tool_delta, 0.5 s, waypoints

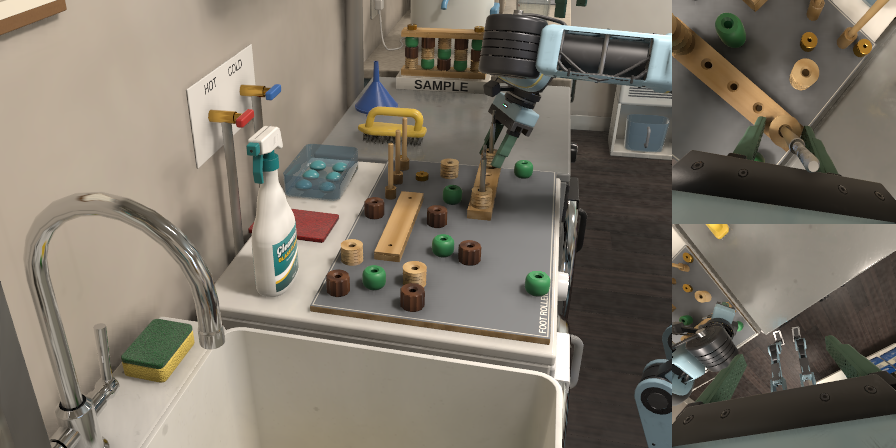R 473 336 1512, 0 100 0, 60 0 80, 110. L 304 608 1380, -40 91 -8, -22 -1 98, 50. Base. Camera 1509, -2 48 88, 100 3 0

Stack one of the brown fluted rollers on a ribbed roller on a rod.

L513499471500500500499 B500500500
